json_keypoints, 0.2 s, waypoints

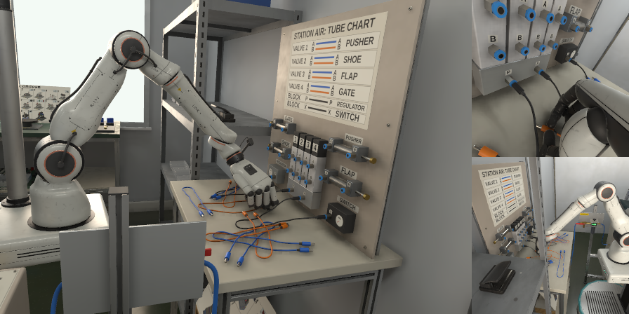R 691 -85 857, 28 6 -96, 25 -97 1, 0, tips 25 52 154, 27 77 156, 9 62 91, -14 58 81, -31 59 73. Base. Camera 74 -988 1311, 46 85 -24, 88 -46 8
{"arm": {"points": [656.5, -92.6, 971.6, 688.1, -75.1, 856.8, 693.0, -94.5, 856.9], "thumb": [24.9, 52.1, 153.7], "index": [27.4, 77.0, 156.0], "middle": [9.4, 62.0, 91.0], "ring": [-13.6, 58.1, 81.1], "little": [-30.7, 58.7, 73.3]}, "base": [0.0, 0.0, 0.000]}

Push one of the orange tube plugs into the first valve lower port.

{"arm": {"points": [651.4, -91.9, 975.0, 682.9, -74.3, 860.1, 687.8, -93.8, 860.3], "thumb": [25.9, 66.7, 146.9], "index": [29.1, 63.6, 148.5], "middle": [9.4, 63.2, 89.0], "ring": [-14.7, 60.2, 80.0], "little": [-30.2, 58.6, 73.2]}, "base": [0.2, 0.0, 0.000]}
